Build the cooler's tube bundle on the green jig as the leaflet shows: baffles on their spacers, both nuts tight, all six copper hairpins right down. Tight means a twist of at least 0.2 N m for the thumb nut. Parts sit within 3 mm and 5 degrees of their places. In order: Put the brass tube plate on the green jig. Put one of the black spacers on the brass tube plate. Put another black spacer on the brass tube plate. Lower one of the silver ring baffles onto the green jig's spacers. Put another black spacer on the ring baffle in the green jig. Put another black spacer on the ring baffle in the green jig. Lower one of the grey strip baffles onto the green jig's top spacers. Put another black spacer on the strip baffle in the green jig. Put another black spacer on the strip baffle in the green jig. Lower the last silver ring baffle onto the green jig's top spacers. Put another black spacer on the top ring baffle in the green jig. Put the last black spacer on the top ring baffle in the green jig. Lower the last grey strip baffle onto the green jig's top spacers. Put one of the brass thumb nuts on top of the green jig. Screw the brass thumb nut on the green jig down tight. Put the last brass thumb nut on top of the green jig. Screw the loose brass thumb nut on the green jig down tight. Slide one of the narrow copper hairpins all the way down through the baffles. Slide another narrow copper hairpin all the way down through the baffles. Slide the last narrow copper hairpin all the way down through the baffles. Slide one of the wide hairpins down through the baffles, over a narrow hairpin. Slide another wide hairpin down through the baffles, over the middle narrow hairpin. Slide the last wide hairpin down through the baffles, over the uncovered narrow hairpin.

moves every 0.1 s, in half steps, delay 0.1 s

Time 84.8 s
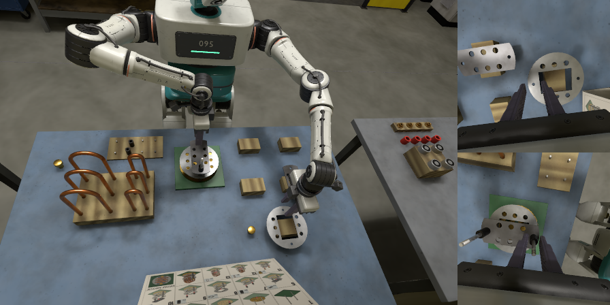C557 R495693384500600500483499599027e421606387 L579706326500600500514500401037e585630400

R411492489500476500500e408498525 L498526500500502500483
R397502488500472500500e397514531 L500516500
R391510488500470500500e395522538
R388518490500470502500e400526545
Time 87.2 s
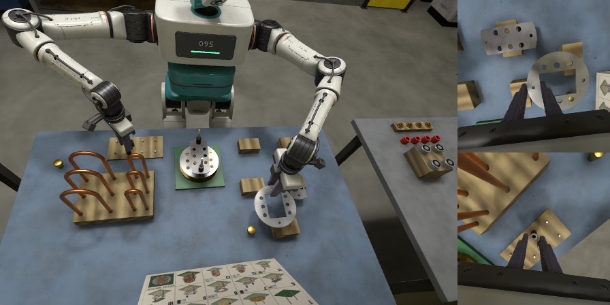C557 R430706379501600500428500570027e368623419 L562694343501600500514500401031e598616409

L424460575e509468517
L424460575e503468514
L424462577e495468510
L424464577e490468505
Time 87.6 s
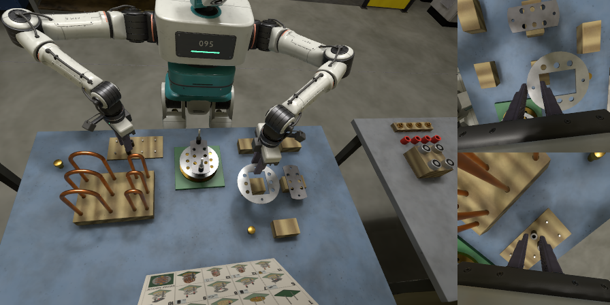C557 R430706379500600500428500570027e368623419 L546686360501600500514500401031e599608412

L422466577e484468503
L422466575e476468498
L426468575e474468498
L431470569
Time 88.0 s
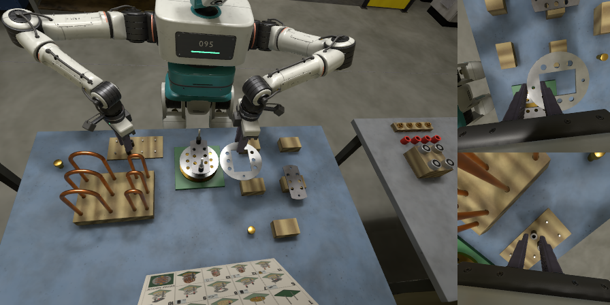C557 R430706379500600500428500570027e368623419 L529679377501600500514500401031e594601412

L444476554
L459482539
L478490520
hold
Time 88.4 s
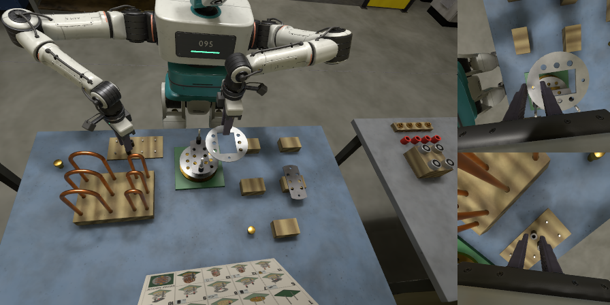C557 R430706379500600500428500570027e368623419 L519675388501600501513501401031e589598411

hold
hold
L474500494496498500500
L449500490494498500500
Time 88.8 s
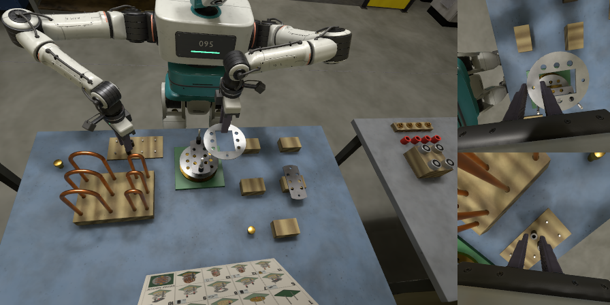C557 R430706379500600500428500570027e368623419 L518675388500600501514501401031e588598410

L433500489494500500500e435488477
L429500489494502500500e433486481
L434500491494500500500e437492483
L444500492494500500500e449496486
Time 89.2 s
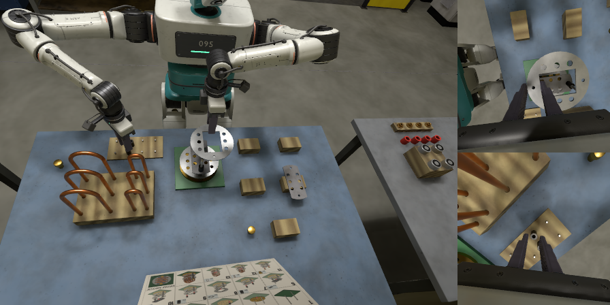C557 R430706379500600500428500570027e368623419 L504675385501600498514498401031e573596405

L468504494e471500492
L490510497e492502497
L500514500e502504498
L500512500e500504498
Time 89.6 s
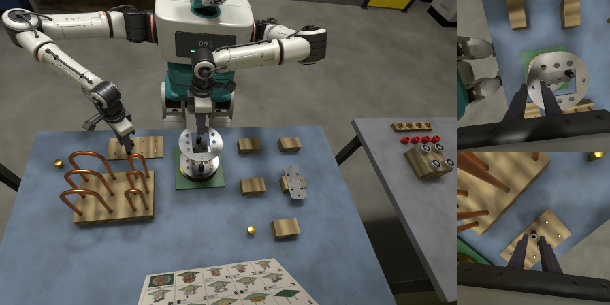C557 R430706379500600500428500570027e368623419 L498677385501600496514496401031e569597404

L500506500e500502500
Le500498502
hold
hold
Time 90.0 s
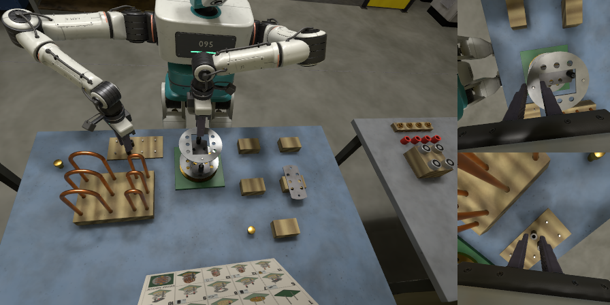C557 R430706379500600500428500570027e368623419 L498679385501600496514496401031e569597404

L502498498501500508500
L504500496505500516500
L504502496507500513500
L504506496
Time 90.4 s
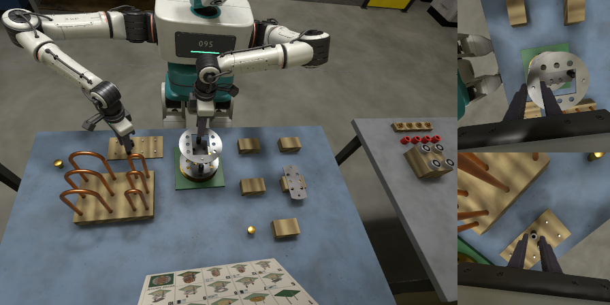C557 R430706379501600500428500570027e368623419 L498679384493600500514501401031e575601403

L504512496500498498500
L504514496
L502512498496500494500
L502512498493500489500
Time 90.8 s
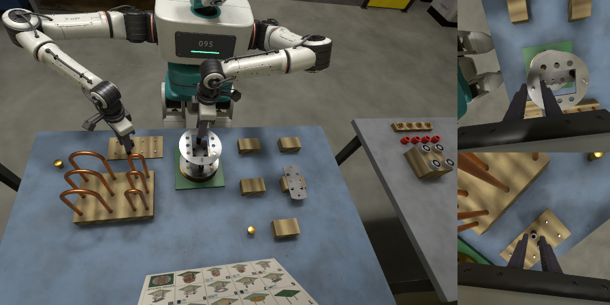C557 R430706379501600500428500570027e368623419 L498681385493600501514502401031e574602403

L502510498491498487500
L500512500491498489500
L500524500492500493500
L500532500e488506495
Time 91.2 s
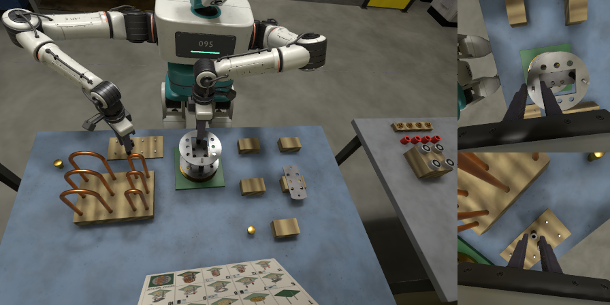C557 R430706379500600500428500570027e368623419 L498684385501600496514496401031e569601402

L500530500e494506496
L500522500500500500510e496506496
L502510500500500500505
hold
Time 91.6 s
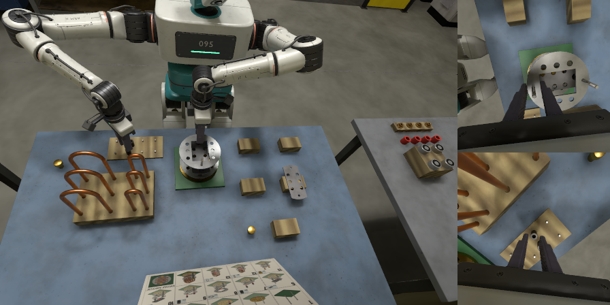C557 R430706379501600500428500570027e368623419 L498690385501600496514496401032e568602401

L500502500
hold
hold
hold
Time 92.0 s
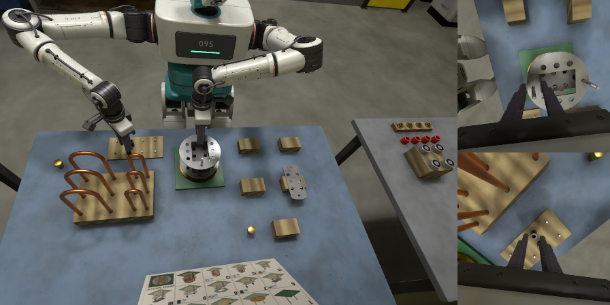C557 R430706379501600500428500570027e368623419 L498691385501600496514496401036e568602401

hold
R500518500 L516482495500490500500
R500534500 L537468489500478500500
R500538500500500502500 L570472479502466500500
R500532500498502502482 L598486471502456500500e576492530
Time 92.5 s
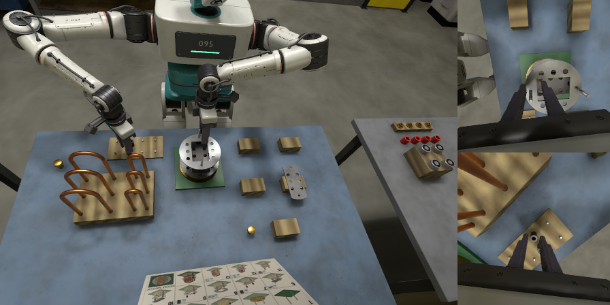C557 R430712379500600500428500570027e369624417 L506686382501600496529496404036e576600404

R500518500 L615496466502450500500e584496536
R500504500500500500500 L619502467502448500536e581504538
L619508467502448500500e575510540
L619512467502448500500e567514539
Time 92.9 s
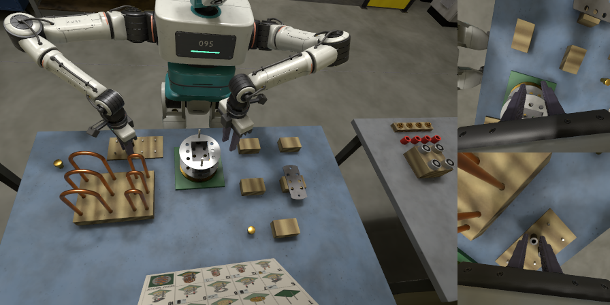C557 R430714379500600500429500570018e369625417 L532686374501600498563498422036e594601412

R500500500 L617516466502448500500e561518539
L617518464500448498500e554520536
L617520464500448498500e548520534
L617522466500448500500e542522531
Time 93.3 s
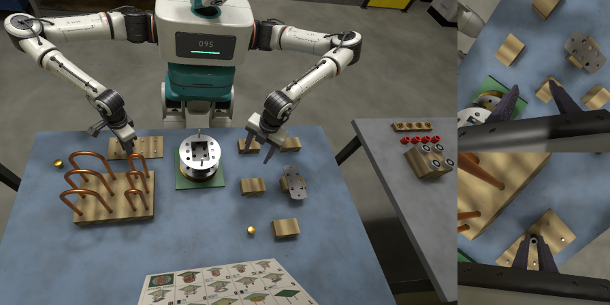C557 R430714379500600500429500570017e369625417 L557690367501600500588499453072e607605420

L615526466500448500500e534522527
L613530466500448500500e533536520
L611532466500448500500e529544514
L605538470500450500500e519536509
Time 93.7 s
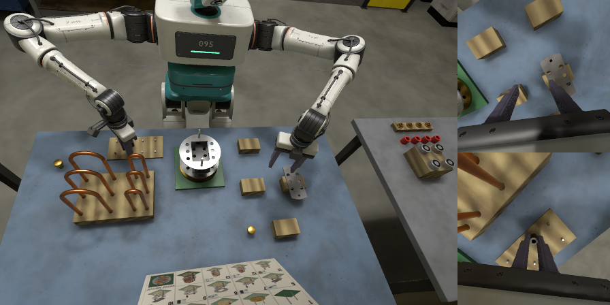C557 R430714379500600500429500570017e369625417 L582696359500600501600500491072e614613425

L580538476500460500500
L551534484498472500500
L523520492498486498500
L506508496
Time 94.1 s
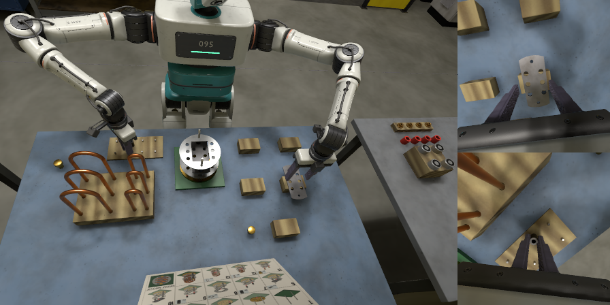C557 R430714379500600500429500570017e369625417 L595703356500600501599500514072e616617425

hold
hold
hold
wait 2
L498498502
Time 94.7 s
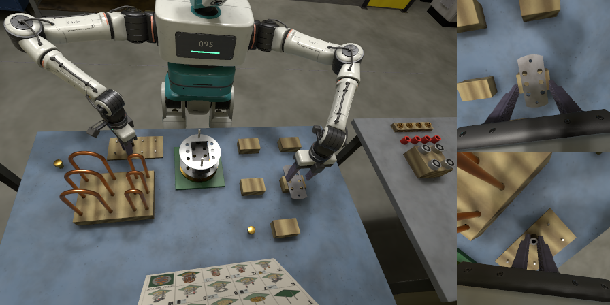C557 R430714379500600500429500570017e369625417 L595703355500600500599500514072e615617425

hold
L500500500
hold
hold
R502472500
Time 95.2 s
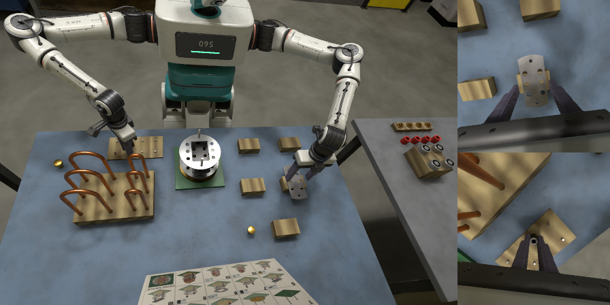C557 R430714379500600500429500570017e369625417 L595703356500600500599500514072e615617425

R506442496500504500500
R529424482500512500500e515466483
R554418468500520500500e539450457
R573420457500526500500
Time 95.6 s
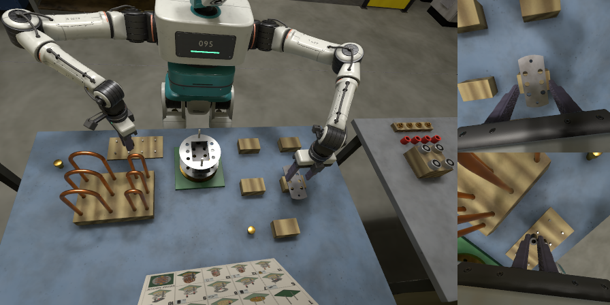C557 R436699375500600499435500576017e373618413 L594703356500600500599500514072e615617425

R586428452500526500500
R594436453500526500500
R600440453500526498500e586456442
R604446455500526498500e592460449
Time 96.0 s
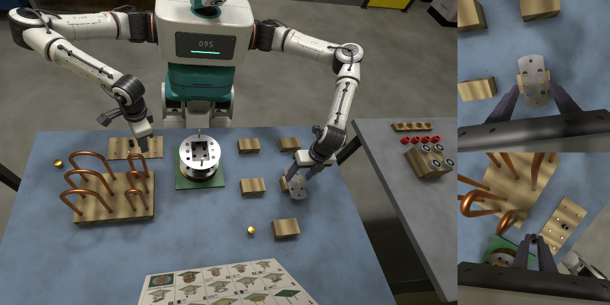C557 R456685365499600500452499588017e390608399 L595703356500600500599500514072e615617425

R605450458498526500500e598466455
R609456464498526500500e603472461
R613460468498526498500e605476470
R614468476498526498500e606484476
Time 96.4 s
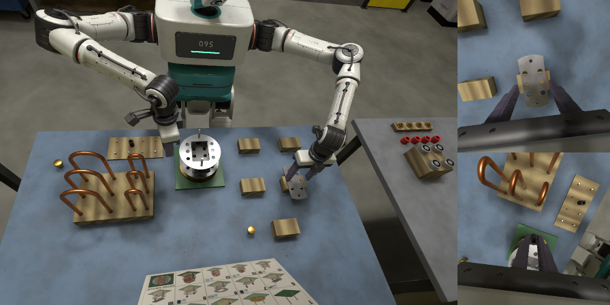C557 R480674357499600500470499595017e414602390 L595703356500600500599500514072e615617425

R611476484498524498500e606490482
R593486495498520500500e587494490
R566494501498514500500e560498496
R534500500498508498500e528500500
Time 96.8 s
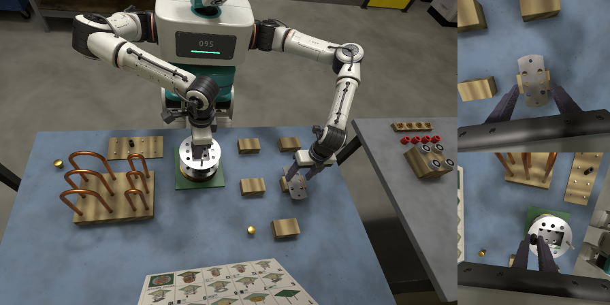C557 R500671355499600500485500599017e433600388 L595703356500600500599500514072e615617425

R510500499500502498500
hold
hold
R498510502
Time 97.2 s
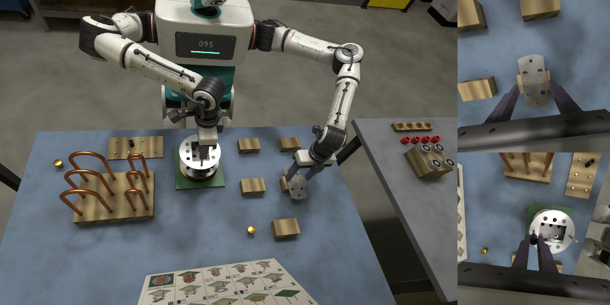C557 R502671355500600500486500599017e434600388 L594703356500600500599500514072e615617425

R498522500
R498530500
R498534500
R500542500
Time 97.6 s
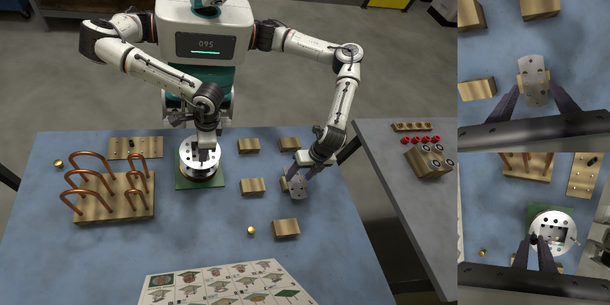C557 R501677355500600500486500599017e433603386 L595703356500600500599500514072e615617425

R500546500
R500538500e500510496
R500524500500500500510
R500512500
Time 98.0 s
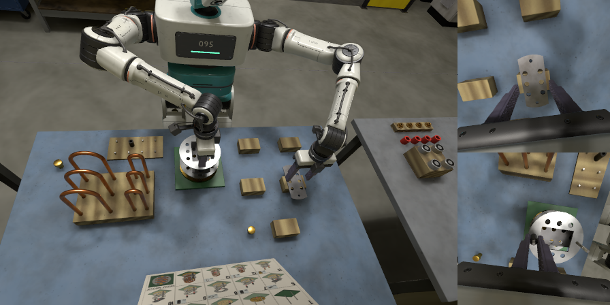C557 R501685355500600500486500599017e434606385 L595703356500600500599500514072e615617425

hold
hold
hold
hold
hold
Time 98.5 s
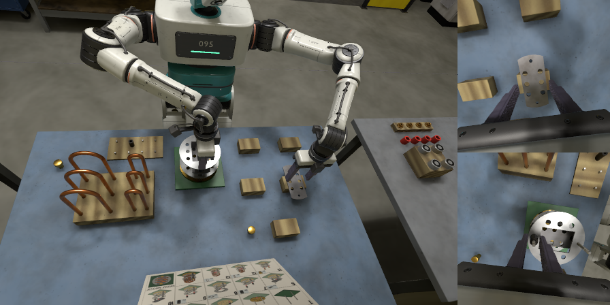C557 R501685355500600500486500599027e434606385 L595703356500600500599500514072e615617425

hold
R482492499
R462486499
R431490505
R409498513e410488517
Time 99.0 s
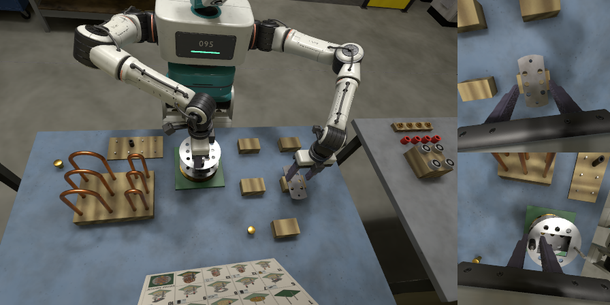C557 R493684355500600500486500599027e425605386 L595703356500600500599500514072e615617425

R396508524e400490525
R395518534e397500531
R397526543e401508537
R400530547e405514541
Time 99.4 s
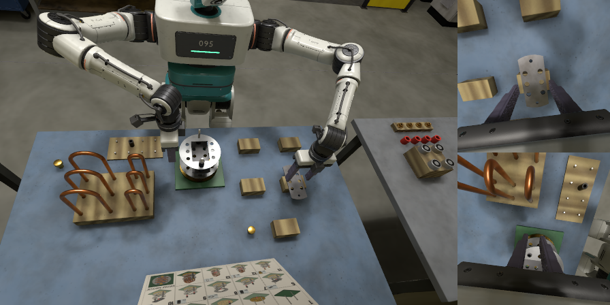C557 R470687362500600500486500599027e403605393 L595703356500600500599500514072e615617425

R404534551e408518545
R408538555e414524550
R410542558e418530556
R414542558e419536562
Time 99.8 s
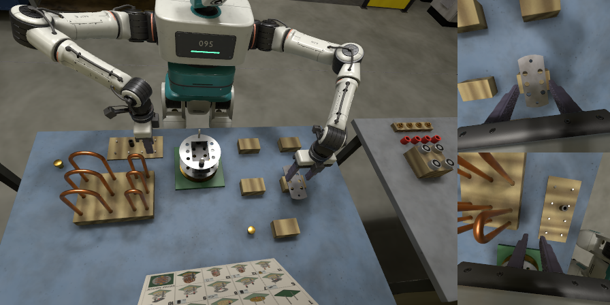C557 R450695374500600500486500599027e383610405 L595703356500600500599500514072e615617425

R417544560e427536567
R424544559e433548569
R440536548e445550562
R457526533e465540546
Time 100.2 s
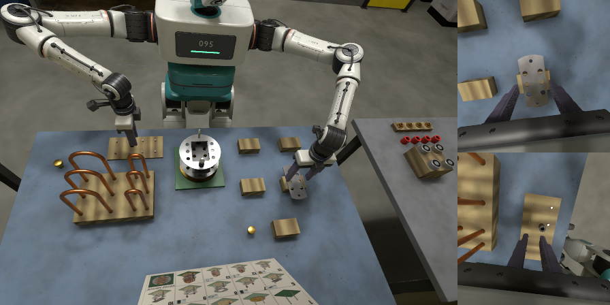C557 R434704386501600500486500599027e368621420 L594703356500600500599500514072e615617425

R477514516e484520523
R494504506e496502506
R500500502500500500500
hold
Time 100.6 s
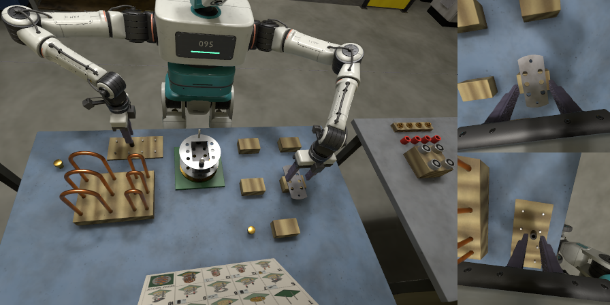C557 R431706389500600500486500599027e366623423 L595703356500600500599500514072e615617425

hold
R500518498
R500534498
R500538500e505520490
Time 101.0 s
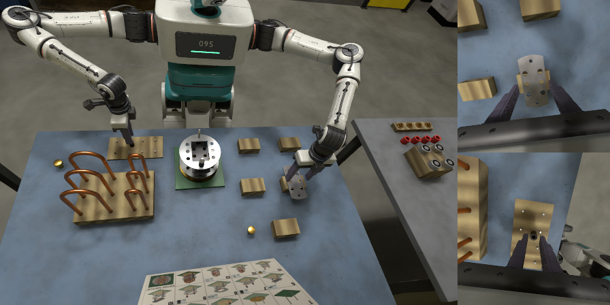C557 R431710389500600500486500599027e366624422 L595703356500600500599500514072e615617425

R500532500e500518494
R500520500e500510498
Re502502498
hold
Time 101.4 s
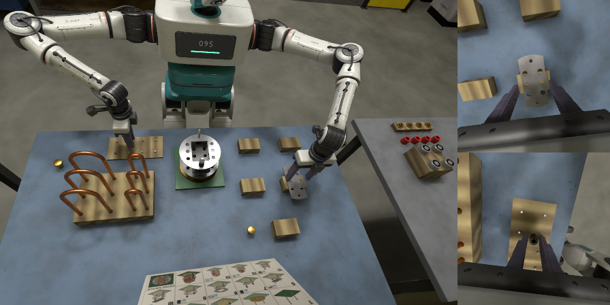C557 R431714389500600500486500599027e366627421 L595703356500600500599500514072e615617425

R500498500500500500481
hold
hold
hold
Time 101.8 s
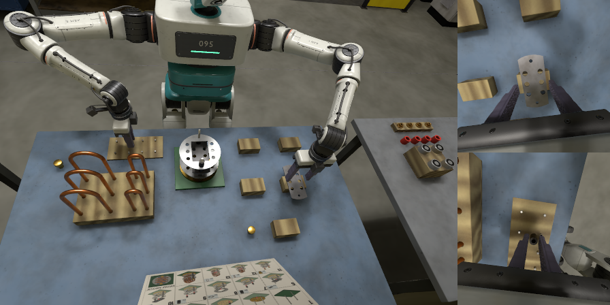C557 R431714389500600500486500599017e366626421 L595703356500600500599500514072e615617425

hold
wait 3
R502468498
R508436497
R534414495
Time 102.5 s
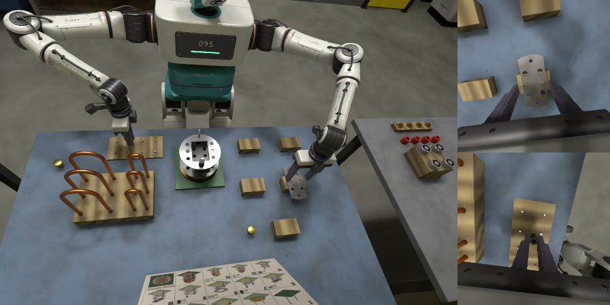C557 R432707388500600500486500599017e366625422 L594703356500600500599500514072e615617425

R563406489
R585408486
R599418485e576432427
R607428488e589432430
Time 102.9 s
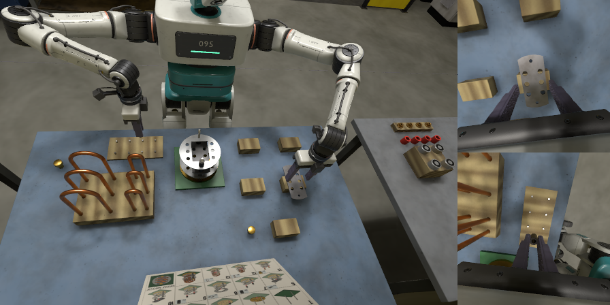C557 R449688386499600500486500599017e378613409 L595703356500600500599500514072e615617425

R611436488e595442437
R617444491e600450445
R621450495e608456454
R622460499e611464460
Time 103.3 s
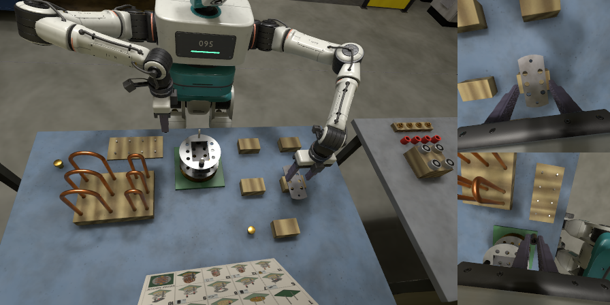C557 R474675384499600500486500599017e401601396 L595703356500600500599500514072e615617425

R618472503e609474468
R598484505e592484479
R572492505e567492489
R538498503
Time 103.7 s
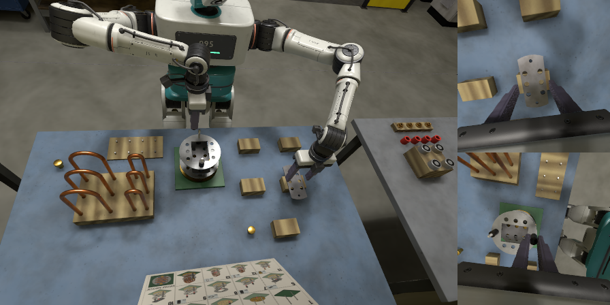C557 R496671385499600500486500599017e422596391 L595703356500600500599500514072e615617425

R512500501
hold
hold
R500512500
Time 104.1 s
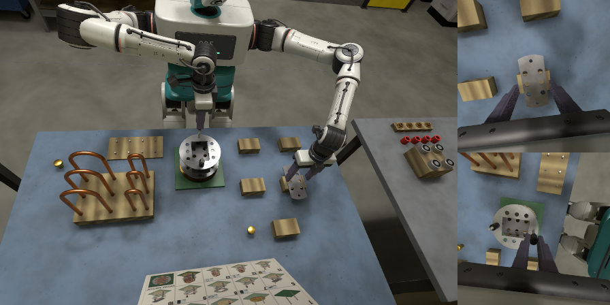C557 R497671385500600500486500599017e423596391 L594703356500600500599500514072e615617425

R498522500
R498528500
R500534500
R500542500
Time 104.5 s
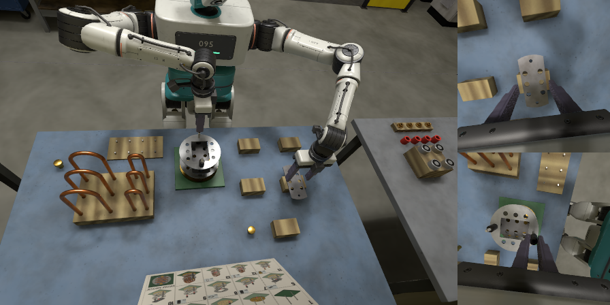C557 R497677385500600500486500599017e423599389 L595703356500600500599500514072e615617425

R500546500
R500540500
R498526500500500500510e504502498
R500512500e502498500
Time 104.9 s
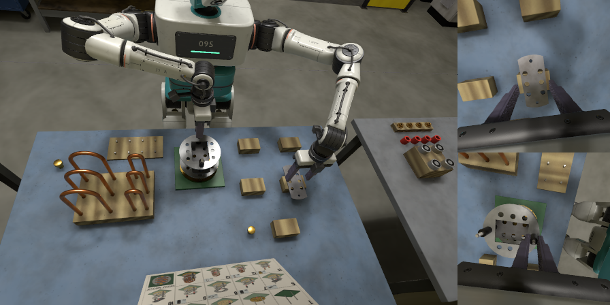C557 R497685385500600500486500599017e424602388 L595703356500600500599500514072e615617425

hold
hold
hold
hold
R480492497500504500500 L502518500
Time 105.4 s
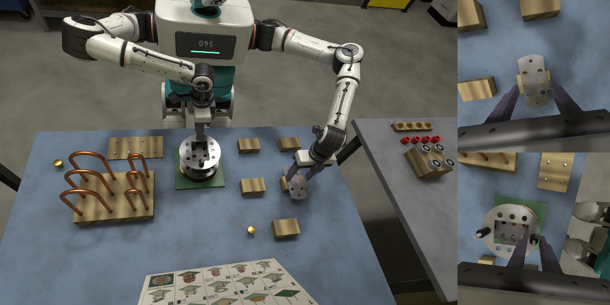C557 R497685385500600500486500599027e424602388 L595703356500600500599500514072e615617425

R454486493500510500500 L502534500
R425486488500516500500 L500536502
R399492483500520500500e405500531 L500528500500500500480
R385498480500522500500e395506540 L500516500
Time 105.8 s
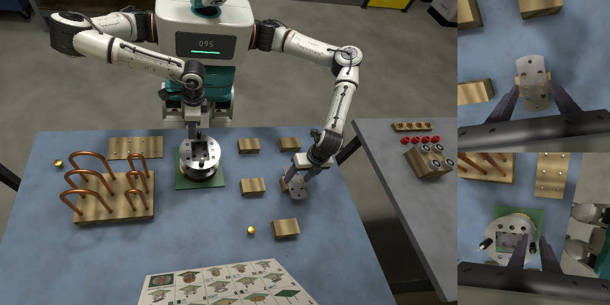C557 R485683383500600500495500600027e408602392 L595710356500600501599500514072e615620424

R381504477500522502500e396518545
R381508477500524502500e402524551
R381510477502524502510e408528557
R379512475500524502500e415532562 L500500500500500502500
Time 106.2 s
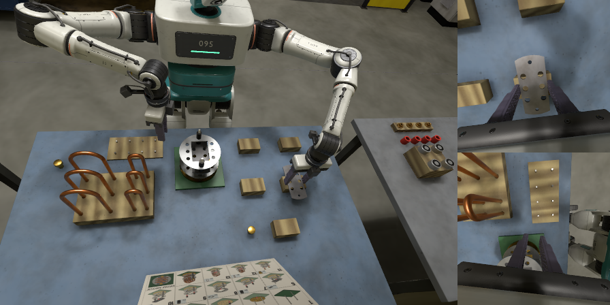C557 R459684378501600500512500599027e386607404 L595711356500600500599500514064e615620424

R379516475500524502500e423536565
R381518475500522502500e433538563
R381518475500522502500e443540562
R381520475500524502500e451542561
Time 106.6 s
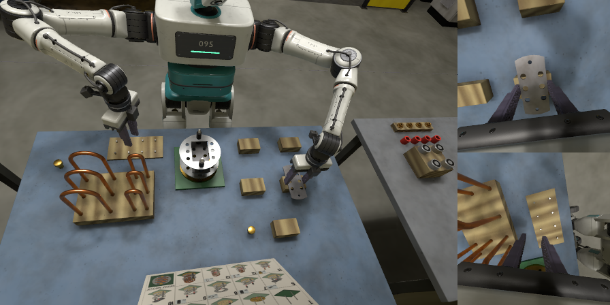C557 R433687373501600500529500596037e370616418 L595711356500600500599500514064e615620424

R381522475500524502500e462538555
R381526475500524502500e470532550
R382526473500524502500
R382528473500524504500
